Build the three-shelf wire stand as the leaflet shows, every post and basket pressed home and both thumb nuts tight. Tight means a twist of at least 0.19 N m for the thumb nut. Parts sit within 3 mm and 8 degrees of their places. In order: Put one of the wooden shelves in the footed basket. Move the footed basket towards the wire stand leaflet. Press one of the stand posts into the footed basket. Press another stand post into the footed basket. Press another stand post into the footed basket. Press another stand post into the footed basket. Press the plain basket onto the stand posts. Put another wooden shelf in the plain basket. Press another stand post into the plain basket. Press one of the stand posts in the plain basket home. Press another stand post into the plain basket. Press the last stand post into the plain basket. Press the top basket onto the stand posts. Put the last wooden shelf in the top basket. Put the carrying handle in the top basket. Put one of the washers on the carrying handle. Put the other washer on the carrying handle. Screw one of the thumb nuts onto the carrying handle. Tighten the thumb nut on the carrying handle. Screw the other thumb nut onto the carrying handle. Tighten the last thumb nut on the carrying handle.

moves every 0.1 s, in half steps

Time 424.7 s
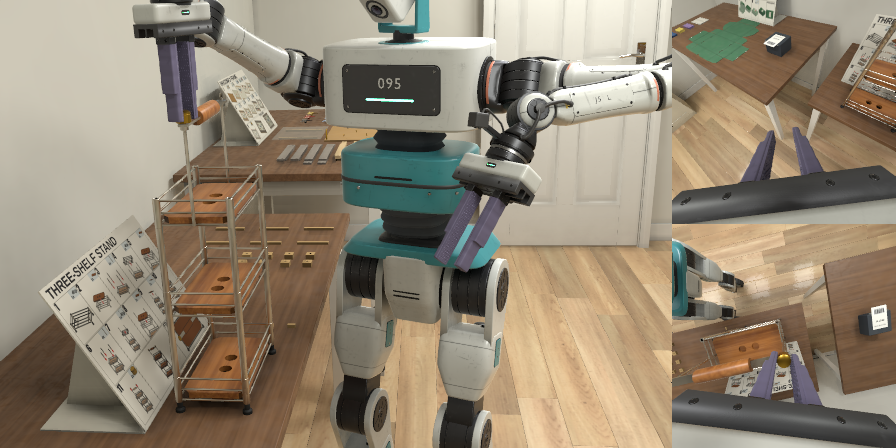C518 R439549545500600498448499415024e437514614 L541603517448577462441500581032e648544559

R500500500500566500500
R500500500498566499500
R500500500500558500500
R500500500500532500500
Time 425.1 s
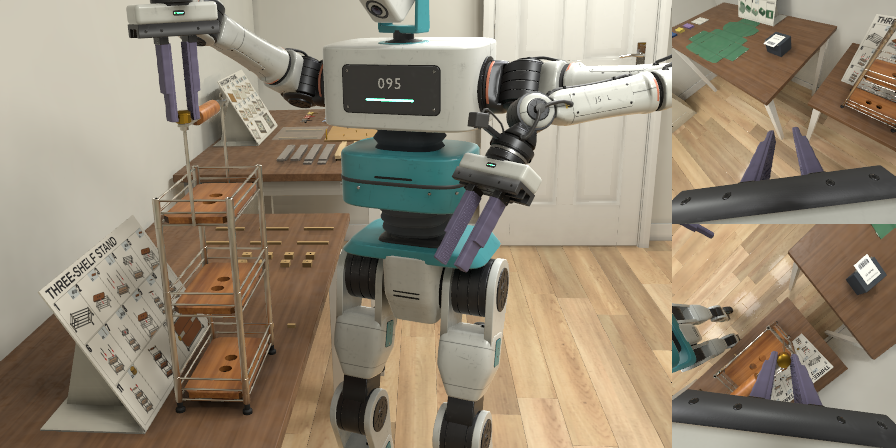C518 R439549545500600498414499448024e437513614 L541603517448577462441500581032e648544559

hold
hold
R500500500500500500514
hold
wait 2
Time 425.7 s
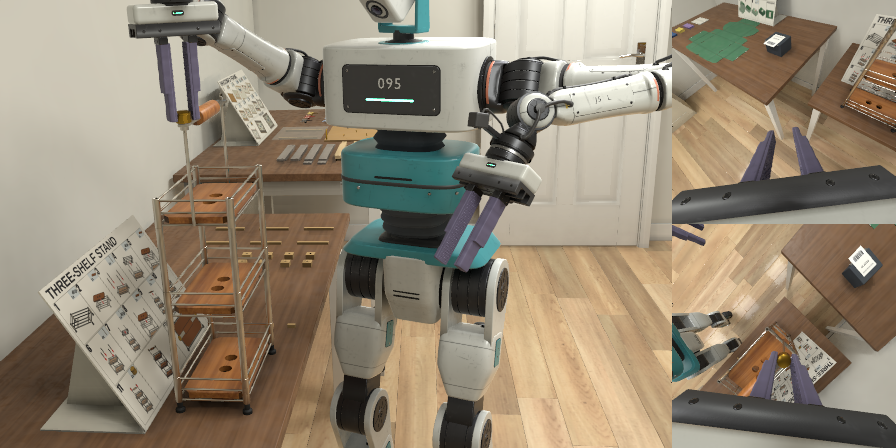C518 R439549545500600498412499452030e437513614 L541603517448577462441500581032e648544559

hold
hold
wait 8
R500500500500490500500
R500500500500466500500
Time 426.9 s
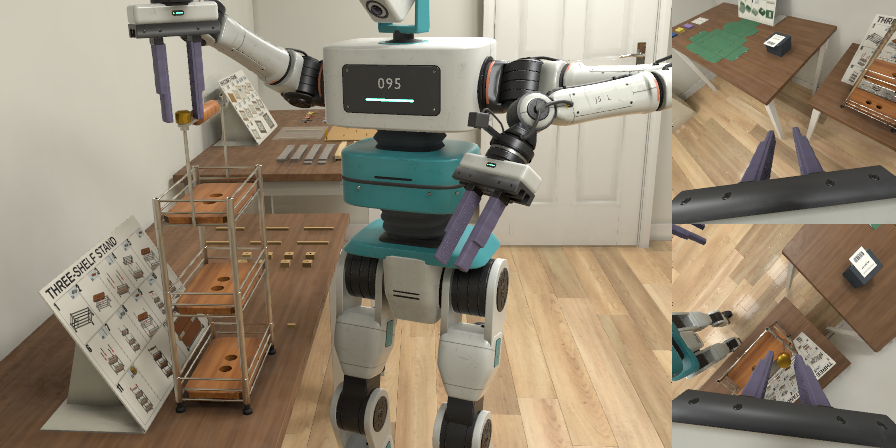C518 R439549545500600498414499450038e437513614 L541603517448577462441500581032e648544559

R500500500500448500500
R500500500499440502500
R500500500499438502500
R500500500500438500500
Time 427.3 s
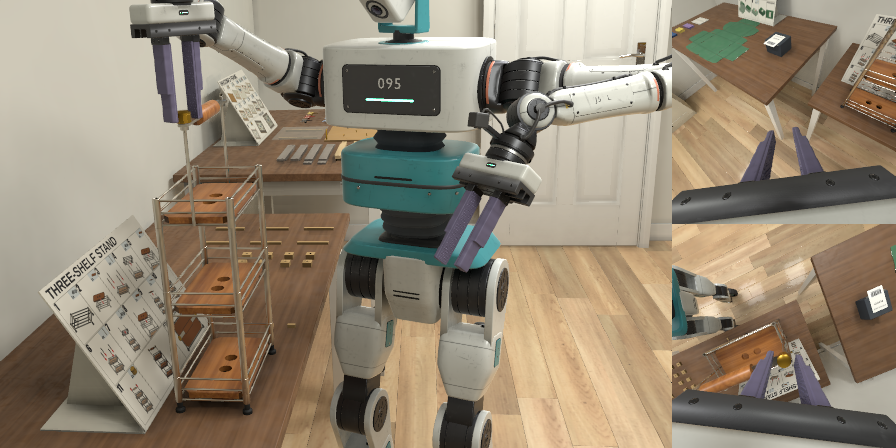C518 R439549545500600497442498418038e436514614 L541603517448577462441500581032e648544559

R500500500502438501500
R501500498501438503500
R501500498499440502500
R500500500500440500500
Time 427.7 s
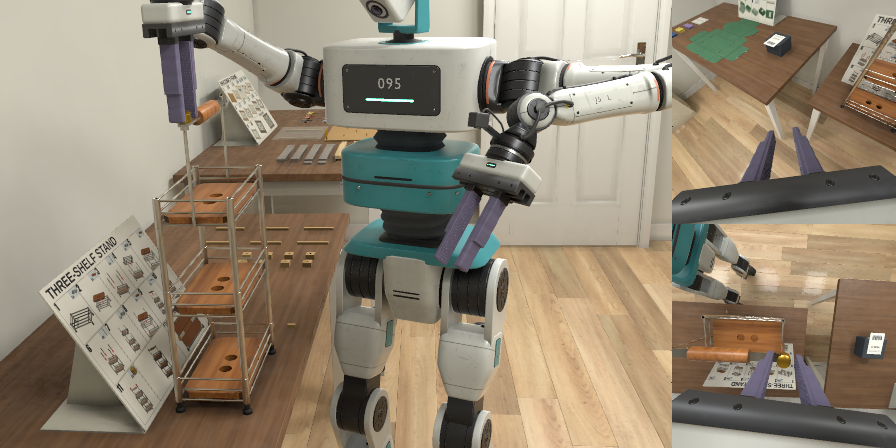C518 R439549545500600498485498401038e437515613 L541603517448577462441500581032e648544559

R499500502500438500500
R500500500500438500500
R500500500499438502500
R500500500499438502500
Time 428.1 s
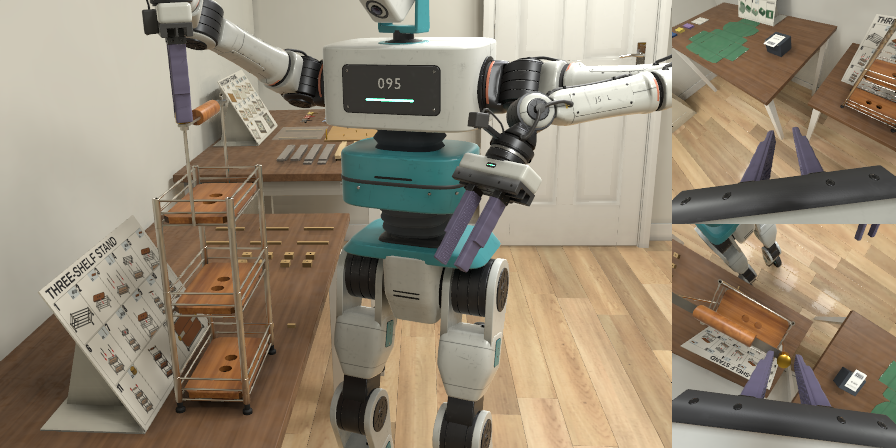C518 R439549545501600498532498405038e436515613 L541603517448577462441500581032e648544559

R500500500500440500500
R500500500500440500500
R500500500499438502500
R500500500499438502500
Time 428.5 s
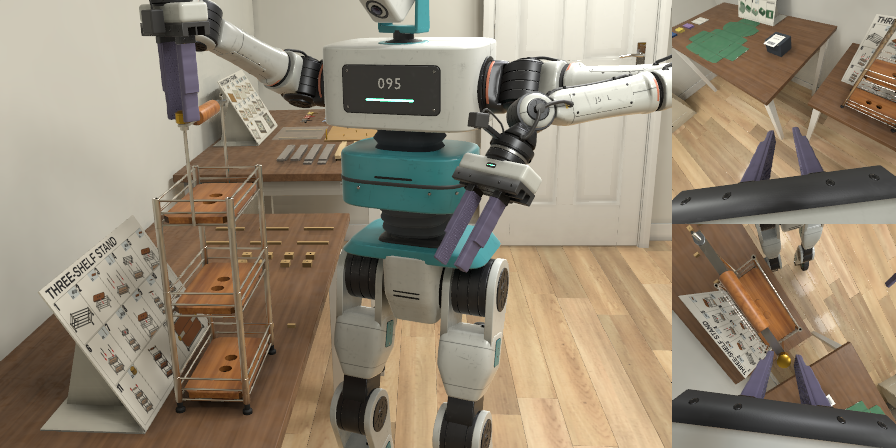C518 R439549545501600498571498429038e436516613 L541603517448577463441500581032e648544559

R500500500502438501500
R500500500502440501500
R501500498499440502500
R498500499499438502500
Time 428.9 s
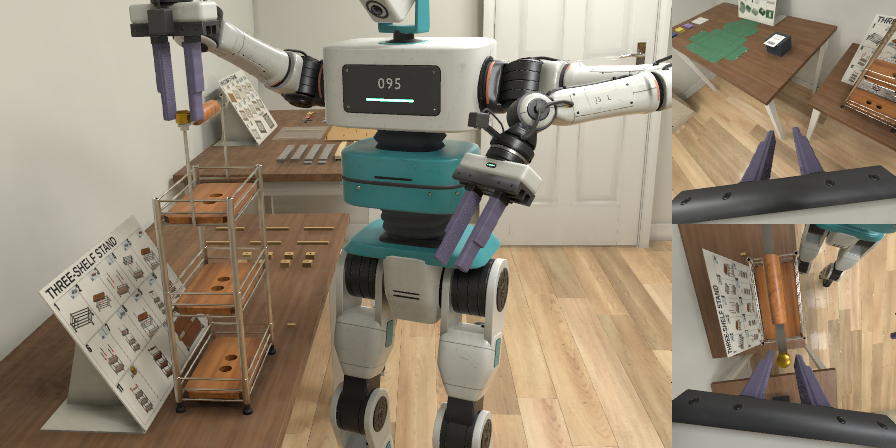C518 R440549545501600499595499468038e436516613 L541603517448577463441500581032e648544559

R497500501500438500500
R500502500500438500500
R500502500500440500500
R500500500500440500500
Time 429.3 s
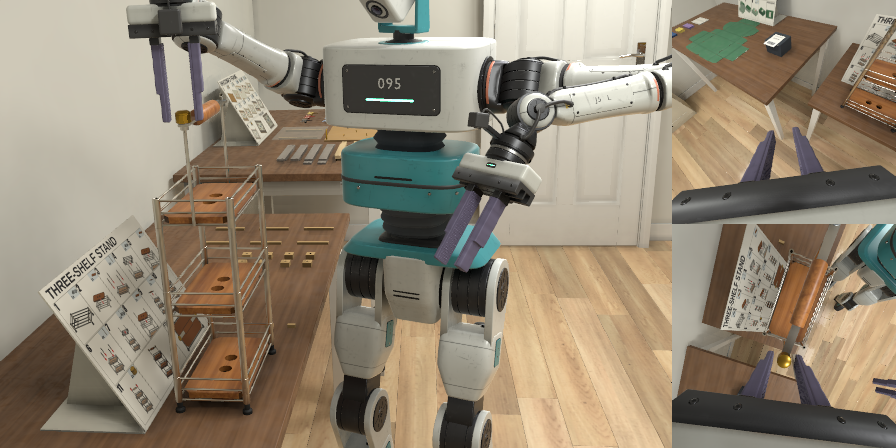C518 R439549545501600499599499514038e436517612 L541603517448577463441500581032e648544559

R502498501500438500500
R502498501499448502500
R500500500499472502500
hold
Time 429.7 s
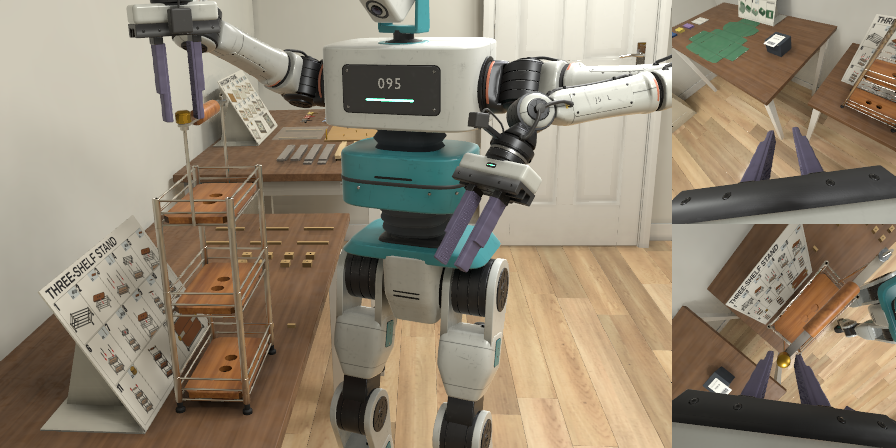C518 R439549545500600499588500548038e436517613 L541603517448577462441500581032e648544559

hold
hold
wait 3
R500500500500500500497
hold
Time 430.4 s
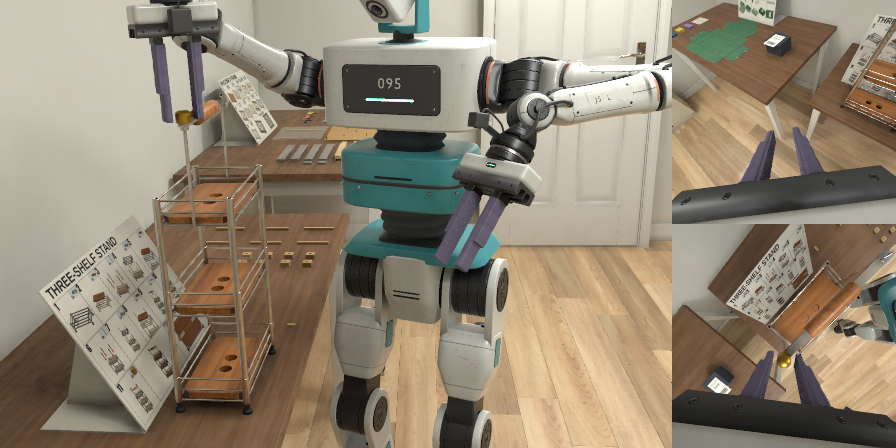C518 R439549545500600499588500548037e436517613 L541603517448577462441500581032e648544559

hold
R500500500500500500497
hold
R500500500500500500497
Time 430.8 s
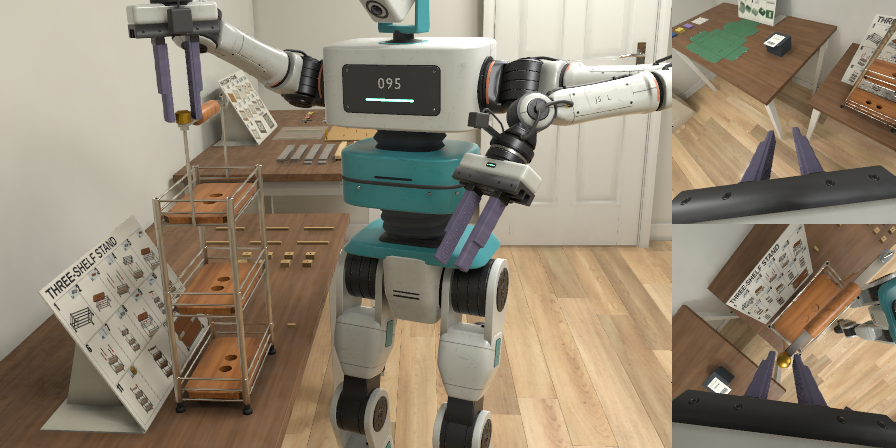C518 R439549545500600499588500548029e436517613 L541603517448577462441500581032e648544559

hold
R500500500500500500497
hold
R500500500500500500497
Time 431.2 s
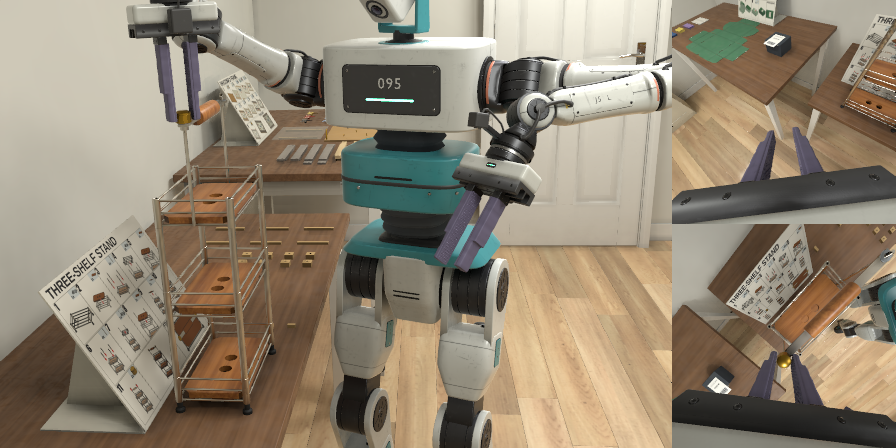C518 R439549545500600499588500548024e436517613 L541603517448577462441500581032e648544559

hold
R500500500500500500497
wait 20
R500500500500512500500
R500500500501542498500
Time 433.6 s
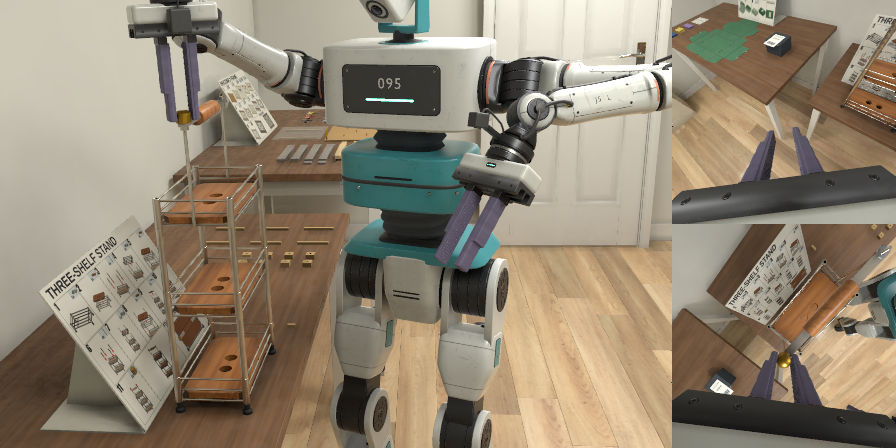C518 R439549545500600499591500541024e436517613 L541603517448577462441500581032e648544559

R500500500501568498500
R500500500501578498500
R500500500500580500500
R501500498500580500500
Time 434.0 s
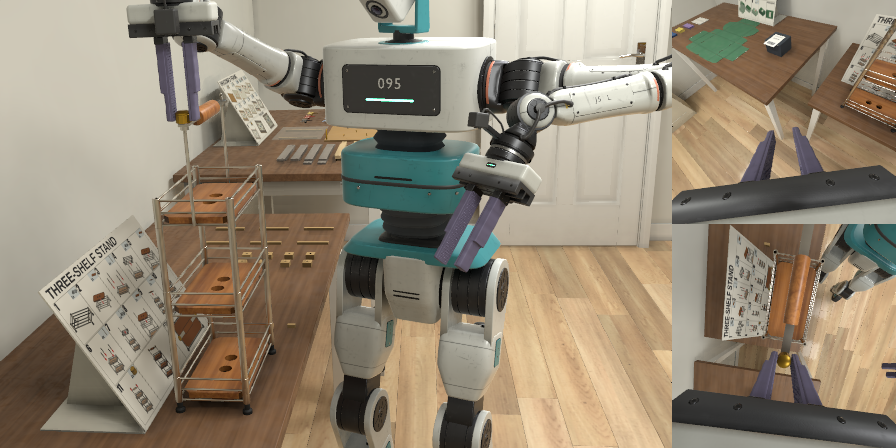C518 R439549545500600499599499484024e436516613 L541603517448577462441500581032e648544559

R500500500499580497500
R500500500499580497500
R500500500501580498500
R500500500500580500500
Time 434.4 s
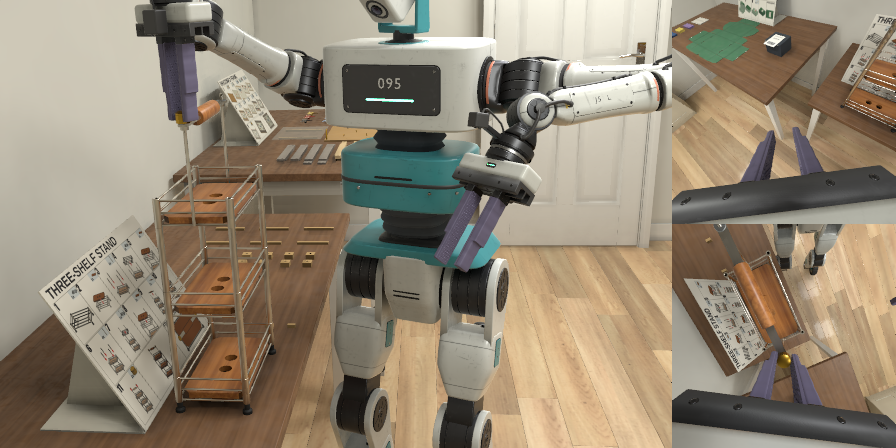C518 R439549545501600499572498431024e436516613 L541603517448577462441500581032e648544559

R500500500500580500500
R500500500499578497500
R500500500499578497500
R500500500500580500500
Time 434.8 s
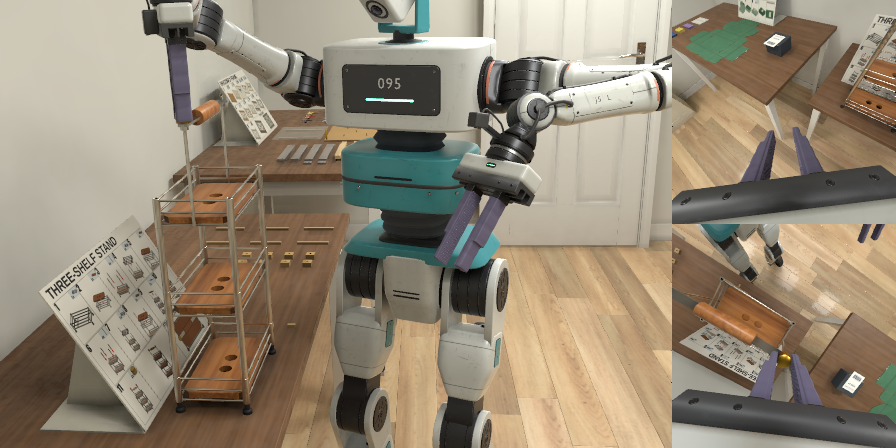C518 R439549545501600498522498402024e436515613 L541603517448577462441500581032e648544559

R500500500500580500500
R501500498501580498500
R500500500499580497500
R500500500498580499500
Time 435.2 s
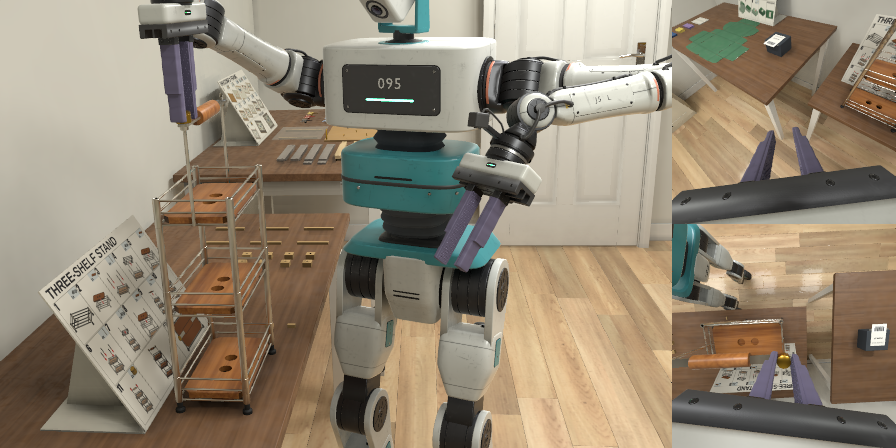C518 R439549545500600498463498407025e437515613 L541603517448577463441500581032e648544559

R498500499500572500500
R497500501500552500500
R500500500500534500500
R500500500498528499500
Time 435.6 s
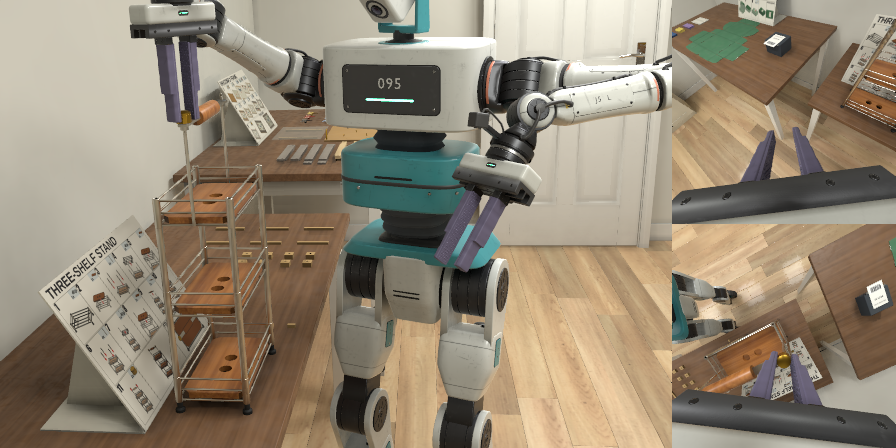C518 R439549545500600498433498426024e437514614 L541603517448577462441500581032e648544559

R500500500498528499500
R500500500500526500500
R500500500500526500500
R501500498500526500500
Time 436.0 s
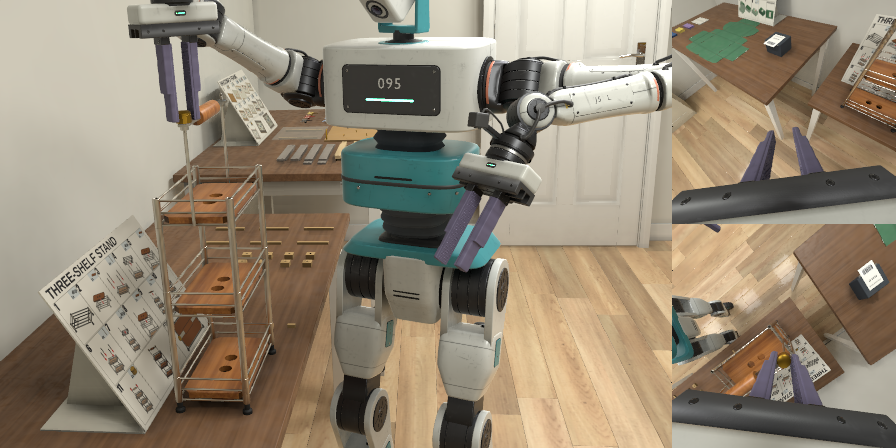C518 R439549545500600498419499441025e437514614 L541603517448577463441500581032e648544559

R500500500500526500500
R500500500500524500500
hold
hold
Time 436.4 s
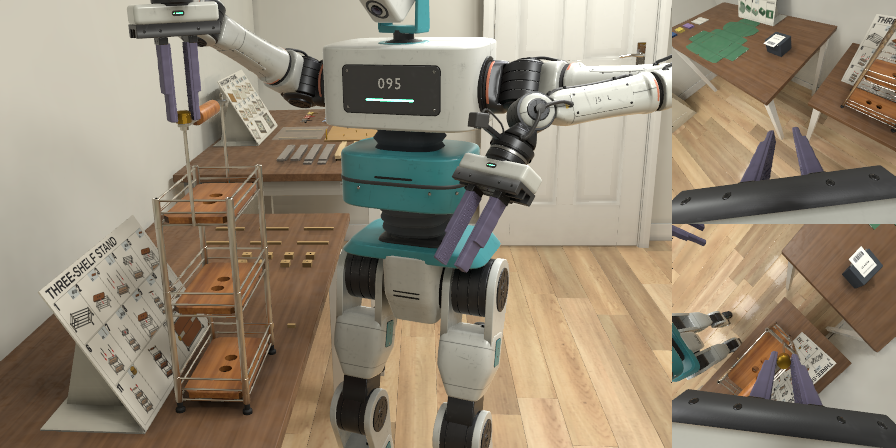C518 R439549544500600498412499452024e437514614 L541603517448577463441500581032e648544559

R500500500500500500514
hold
hold
hold
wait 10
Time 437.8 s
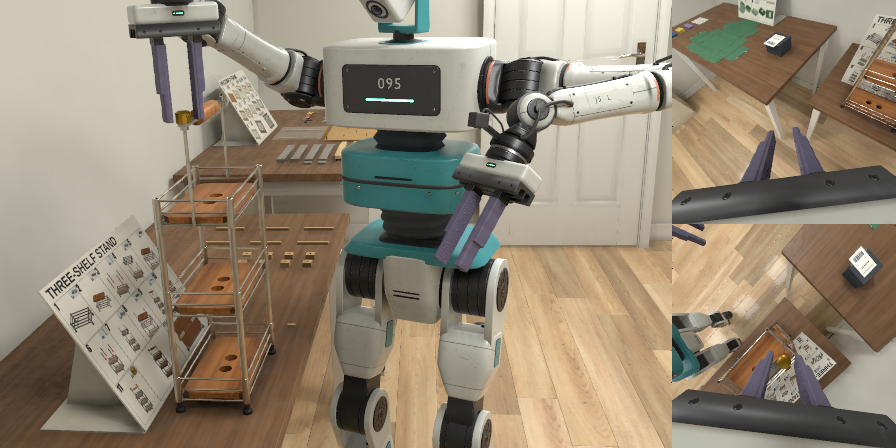C518 R439549545500600498412499452039e437514614 L541603517448577462441500581032e648544559

R500500500500490500500
R499500502500466500500
R499500502500448500500
R500500500499440502500
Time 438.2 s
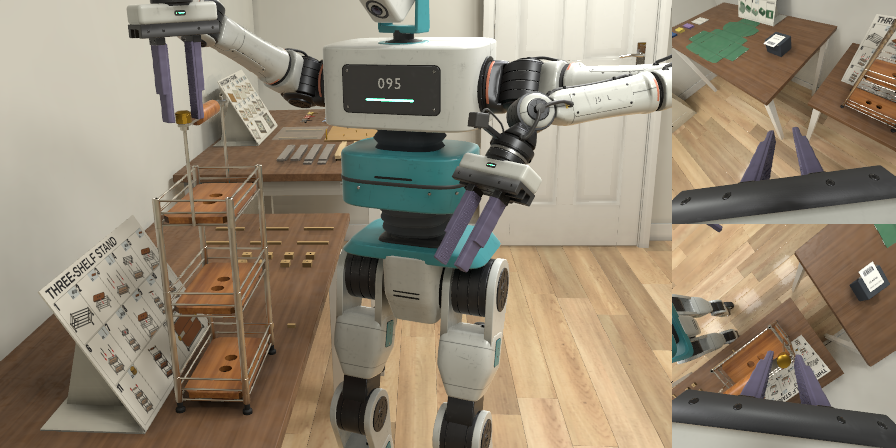C518 R439549545500600498425499434039e437514614 L541603517448577462441500581032e648544559

R500500500499438502500
R500500500500438500500
R500500500502438501500
R500500500501438503500
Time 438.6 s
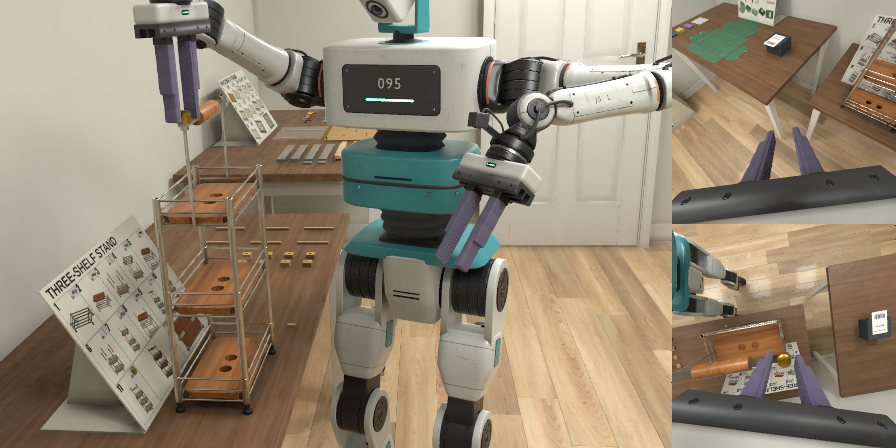C518 R439549545500600498463498407039e437515613 L541603517448577462441500581032e648544559

R500500500499438502500
R500500500500440500500
R500500500500440500500
R501500498500438500500
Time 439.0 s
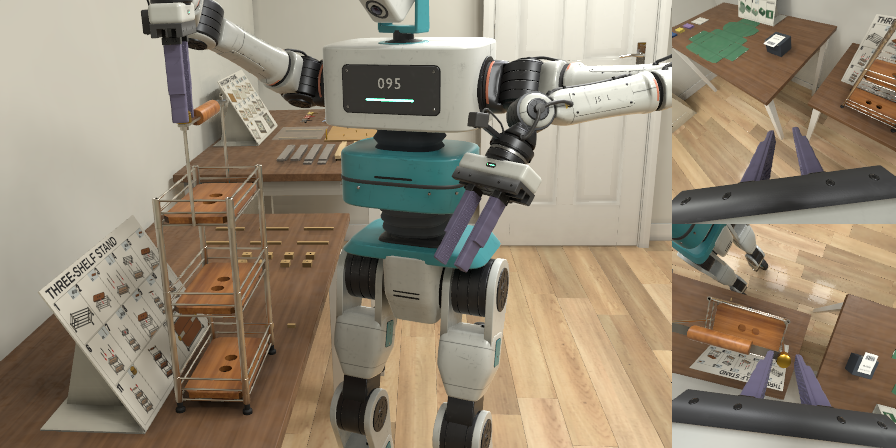C518 R439549545501600498509498400039e436515613 L541603517448577462441500581032e648544559

R500500500499438502500
R500500500499438502500
R499500502500440500500
R500500500500440500500
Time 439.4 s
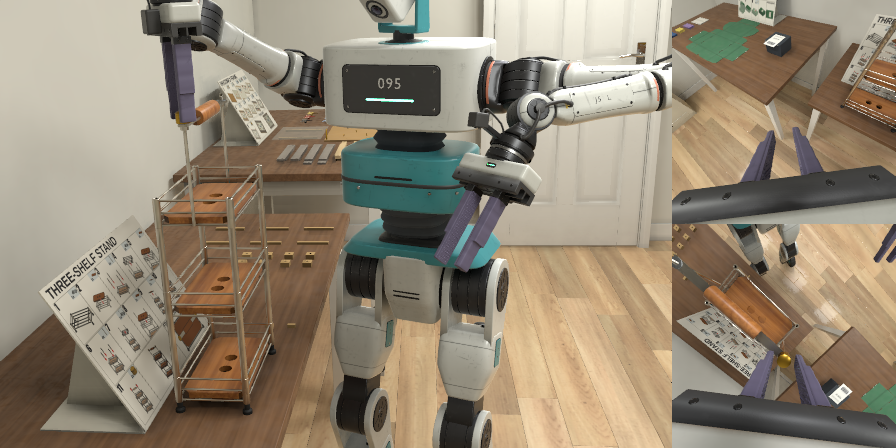C518 R439549545501600498552498415039e436516613 L541603517448577462441500581032e648544559

R501500498499438502500
R500500500499438502500
R500500500502438501500
R500500500502438501500
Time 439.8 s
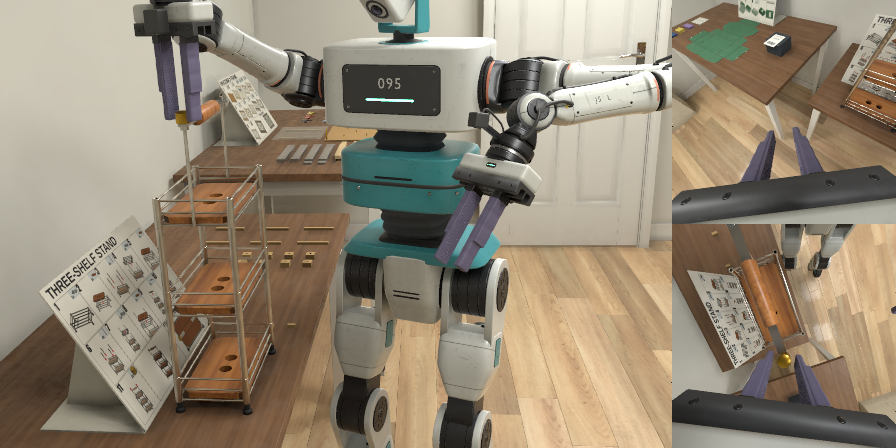C518 R439549545501600499585499448039e436516612 L541603517448577462441500581032e648544559

R501502498500440500500
R500500500499440502500
R499500502499438502500
R500500500500438500500
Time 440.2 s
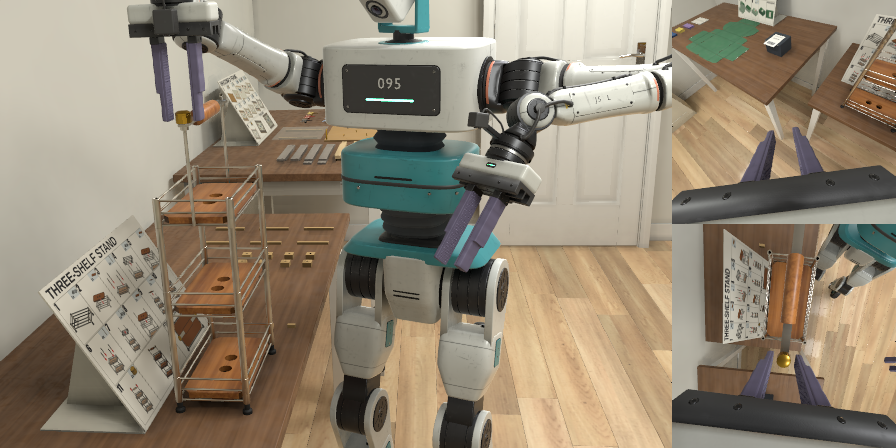C518 R439549545500600499600500492039e436517612 L541603517448577462441500581032e648544559

R500500500500440500500
R500500500500440500500
R499500502500438500500
R500500500499448502500
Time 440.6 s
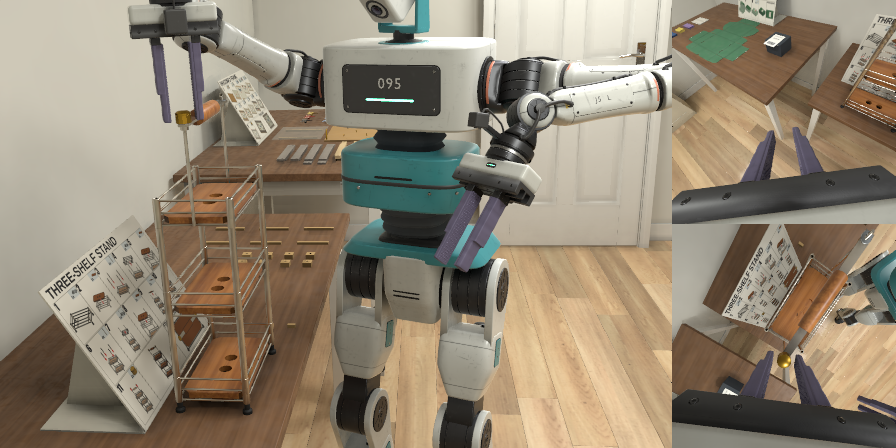C518 R439549545501600499593499537039e436517612 L541603517448577462441500581032e648544559

R500500500499472502500
hold
hold
hold
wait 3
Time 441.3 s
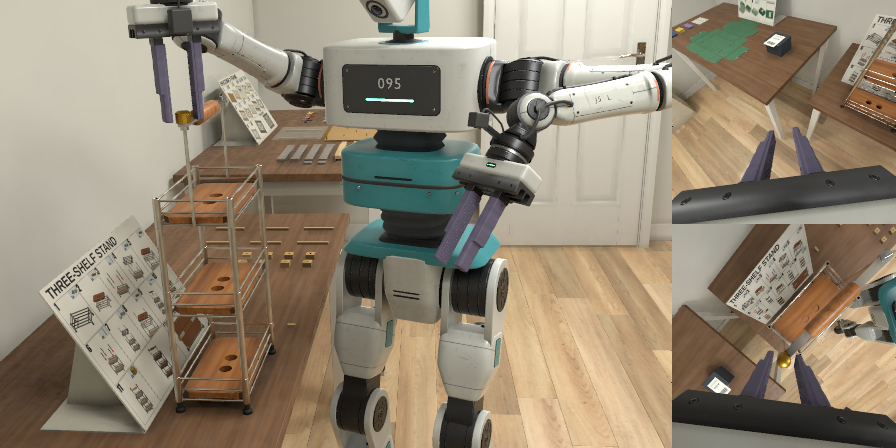C518 R439549545500600499588500548039e436517613 L541603517448577462441500581032e648544559

R500500500500500500497
hold
hold
hold
R500500500500500500497
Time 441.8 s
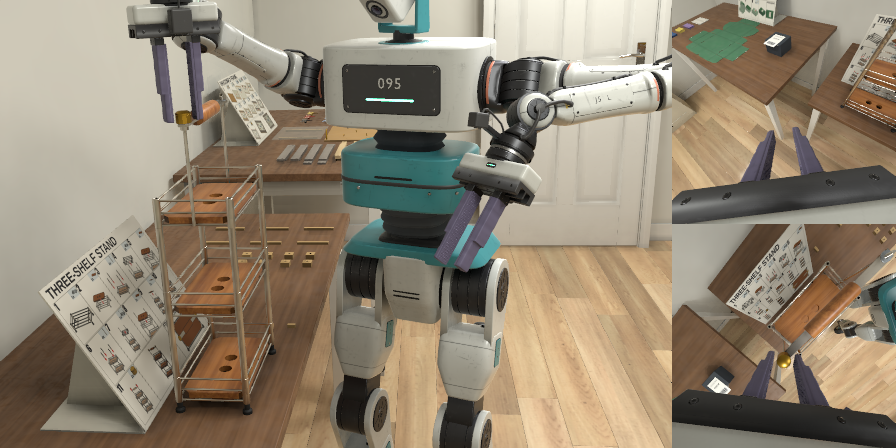C518 R439549545500600499588500548033e436517613 L541603517448577462441500581032e648544559

hold
R500500500500500500497
hold
R500500500500500500497
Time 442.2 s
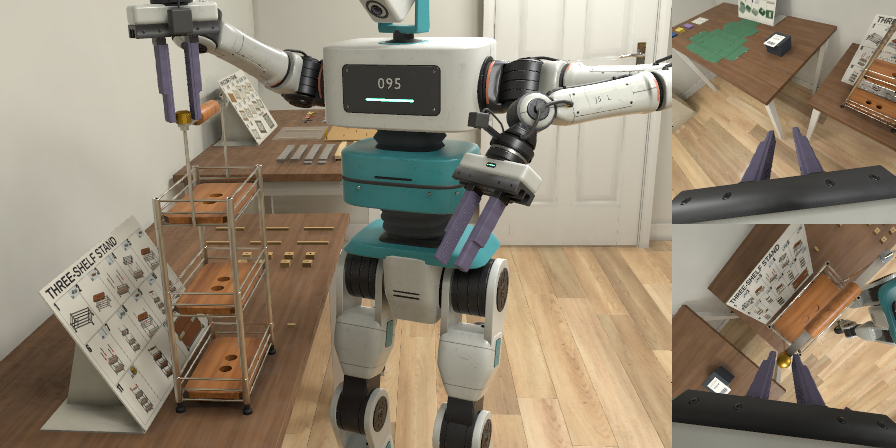C518 R439549545500600499588500548027e436517613 L541603517448577462441500581032e648544559

hold
R500500500500500500497
hold
R500500500500500500497
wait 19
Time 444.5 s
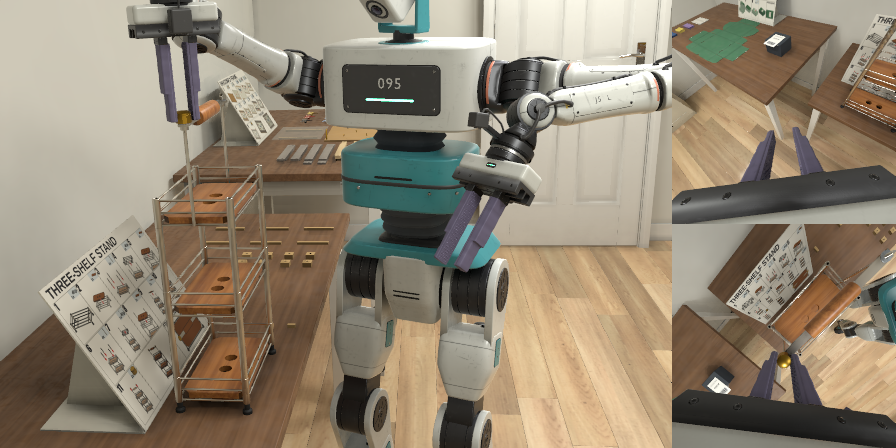C518 R439549545500600499588500548024e436517613 L541603517448577462441500581032e648544559

R500500500500512500500
R500500500501542498500
R500500500501568498500
R500500500500580500500
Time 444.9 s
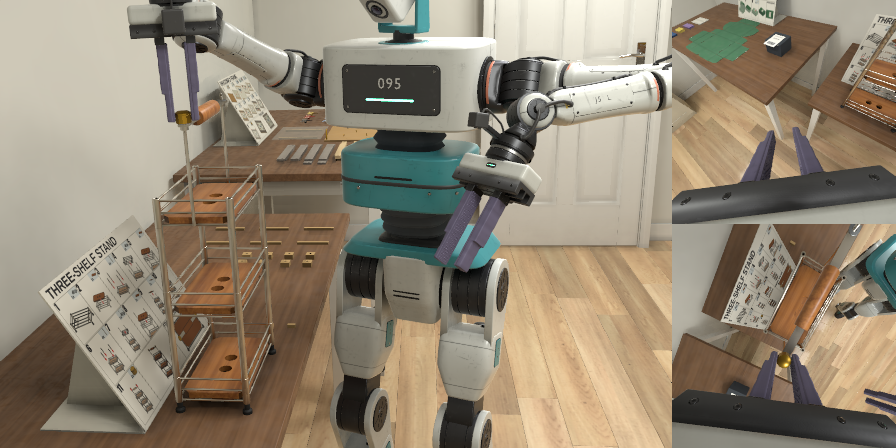C518 R439549545501600499599500515025e436517612 L541603517448577462441500581032e648544559

R500500500500580500500
R501500498499580497500
R501500498501580498500
R500500500501580498500
